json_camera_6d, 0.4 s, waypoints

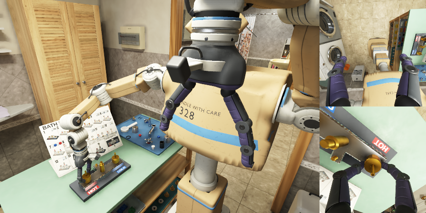R -367 347 875, -1 91 41, -8 40 -91, 34, tips 0 -26 145, 0 25 146. L 67 53 289, -2 92 39, -78 -26 57, 126, tips 0 75 146, 0 -74 147. Base. Camera 759, 1 -91 -40
{"right": {"position": [-0.367, 0.347, 0.875], "rotation": [0.996, 0.044, -0.071, -0.083, 0.404, -0.911], "gripper": 0.034, "thumb": [0.000, -0.026, 0.145], "index": [0.000, 0.025, 0.146]}, "left": {"position": [0.067, 0.053, 0.289], "rotation": [-0.629, 0.294, -0.720, -0.777, -0.264, 0.571], "gripper": 0.126, "thumb": [0.000, 0.075, 0.146], "index": [0.000, -0.074, 0.147]}, "base": [0.000, 0.000, 0.000]}

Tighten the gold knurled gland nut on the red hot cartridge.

{"right": {"position": [-0.366, 0.346, 0.875], "rotation": [0.594, 0.331, -0.733, -0.805, 0.233, -0.546], "gripper": 0.019, "thumb": [0.000, -0.002, 0.136], "index": [0.000, -0.009, 0.131]}, "left": {"position": [0.067, 0.053, 0.289], "rotation": [-0.629, 0.294, -0.720, -0.777, -0.264, 0.571], "gripper": 0.126, "thumb": [0.000, 0.075, 0.146], "index": [0.000, -0.074, 0.147]}, "base": [0.000, 0.000, 0.000]}
